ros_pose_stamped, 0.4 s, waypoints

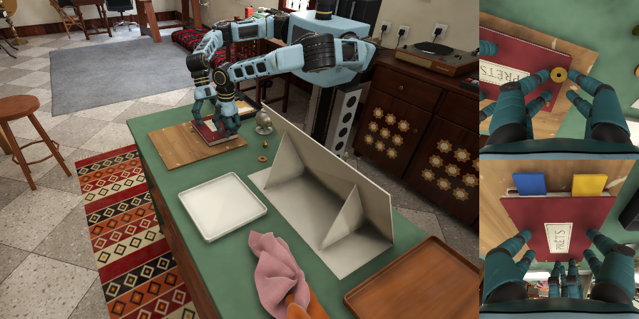R 537 -33 57, -1 41 -91, -100 -2 0, 80, tips 18 -48 131, 19 48 131, -19 48 132, -19 -48 132. L 515 78 54, 0 0 -100, -32 95 0, 24, tips 19 20 131, 19 -21 131, -19 -19 131, -19 20 131. Base. Camera 892 888 621, -37 -69 -62, -88 47 0
right_pose: {position: {x: 0.5368, y: -0.0327, z: 0.0566}, orientation: {x: -0.698, y: 0.684, z: 0.149, w: 0.148}}
right_gripper: {position: 0.0796}
right_thumb: {thumb_x: 0.0182, thumb_y: -0.0480, thumb_z: 0.1311}
right_index: {index_x: 0.0186, index_y: 0.0478, index_z: 0.1311}
right_middle: {middle_x: -0.0186, middle_y: 0.0482, middle_z: 0.1316}
right_ring: {ring_x: -0.0186, ring_y: -0.0478, ring_z: 0.1317}
left_pose: {position: {x: 0.5153, y: 0.0776, z: 0.0540}, orientation: {x: -0.163, y: 0.987, z: 0.002, w: 0.001}}
left_gripper: {position: 0.0240}
left_thumb: {thumb_x: 0.0186, thumb_y: 0.0195, thumb_z: 0.1313}
left_index: {index_x: 0.0186, index_y: -0.0206, index_z: 0.1307}
left_middle: {middle_x: -0.0186, middle_y: -0.0187, middle_z: 0.1309}
left_ring: {ring_x: -0.0186, ring_y: 0.0196, ring_z: 0.1310}
base: {forward: 0.0000, left: 0.0000, turn_left: 0.000}

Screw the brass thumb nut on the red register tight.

right_pose: {position: {x: 0.5362, y: -0.0330, z: 0.0521}, orientation: {x: -0.699, y: 0.684, z: 0.148, w: 0.148}}
right_gripper: {position: 0.0804}
right_thumb: {thumb_x: 0.0182, thumb_y: -0.0482, thumb_z: 0.1311}
right_index: {index_x: 0.0186, index_y: 0.0484, index_z: 0.1312}
right_middle: {middle_x: -0.0186, middle_y: 0.0485, middle_z: 0.1315}
right_ring: {ring_x: -0.0186, ring_y: -0.0478, ring_z: 0.1307}
left_pose: {position: {x: 0.5156, y: 0.0780, z: 0.0513}, orientation: {x: -0.163, y: 0.987, z: 0.002, w: 0.001}}
left_gripper: {position: 0.0055}
left_thumb: {thumb_x: 0.0187, thumb_y: 0.0079, thumb_z: 0.1271}
left_index: {index_x: 0.0186, index_y: -0.0043, index_z: 0.1246}
left_middle: {middle_x: -0.0186, middle_y: -0.0026, middle_z: 0.1244}
left_ring: {ring_x: -0.0186, ring_y: 0.0025, ring_z: 0.1245}
base: {forward: 0.0001, left: 0.0001, turn_left: 0.000}
